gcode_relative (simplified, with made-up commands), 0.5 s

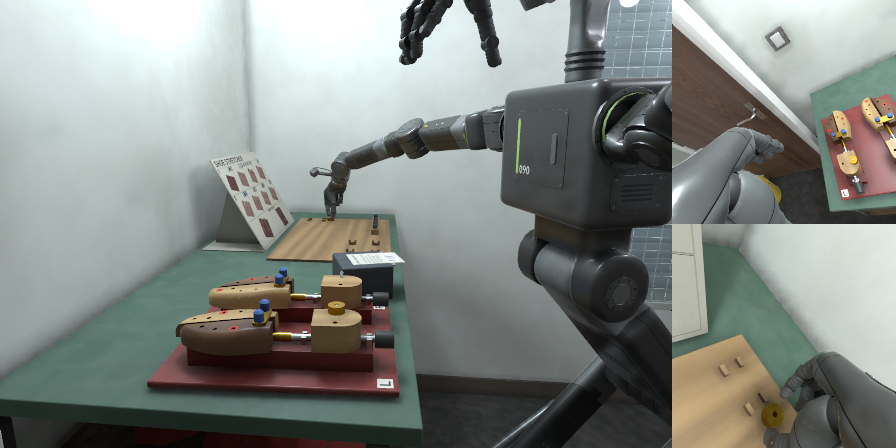R 348 -855 33, 0 0 -100, 14 -99 0, 23, tips 15 20 124, 15 73 126, 6 43 75, -10 40 66, -22 39 60. L 357 222 446, 0 0 -100, -100 -10 0, 96, tips 15 12 123, 21 -106 124, 4 -106 125, -13 -107 122, -28 -104 102. Base. Camera 589 769 361, -15 -96 -22, -99 16 0

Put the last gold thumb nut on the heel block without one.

T1 G91 G1 X-0.6 Y0.0 Z-8.4 A0.0 B0.0 C0.0 S22.2
